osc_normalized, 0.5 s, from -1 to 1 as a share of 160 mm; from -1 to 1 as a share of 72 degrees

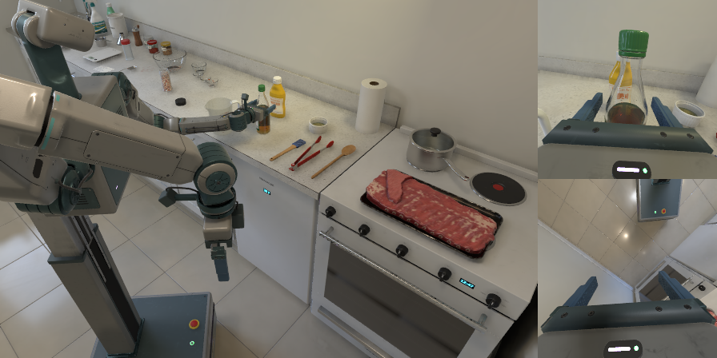R 451 -378 1277, 0 0 -100, 0 100 0, 110. L 568 661 1046, 57 82 -9, 82 -57 -1, 88. Camera 529 -861 1854, 2 77 -64, 100 -5 -3

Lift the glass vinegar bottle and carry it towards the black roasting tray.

[0.000, 0.000, 0.000, 0.000, 0.000, 0.000, -1.00, 0.001, -0.003, -0.222, 0.000, 0.000, 0.000, -0.59]
